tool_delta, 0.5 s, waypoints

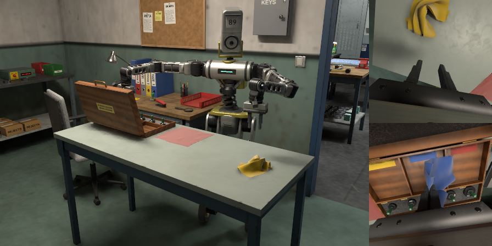R -392 516 2069, -8 100 6, -81 -10 57, 3. L 345 510 1535, 1 100 0, -88 1 47, 40. Base. Camera 680, 0 30 95, 100 1 0

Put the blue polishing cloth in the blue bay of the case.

R504417563512500507498 L500500500500500500500 B500500500
